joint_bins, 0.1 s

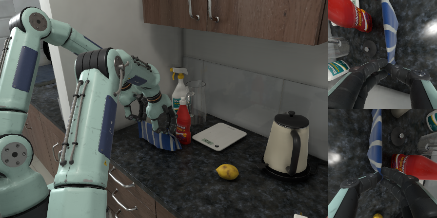R joints -57 65 -29 70 -15 50 26, 660 222 965, 39 6 -92, 92 5 39, 0, tips 0 -11 176, 15 5 179, -15 5 178. L joints 15 24 -1 104 -32 31 -5, 655 399 966, 39 -2 -92, -92 -5 -39, 0, tips 0 18 174, 15 3 176, -15 3 175. Torso joints 504. Camera -24 -586 1545, 58 70 -42, 76 -65 -4

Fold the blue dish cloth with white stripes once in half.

121 127 125 141 130 115 138 0 128 128 128 128 128 128 128 128 128 128 125 124 141 128 112 135 0 128 128 128 128 128 128 128 128 128 128
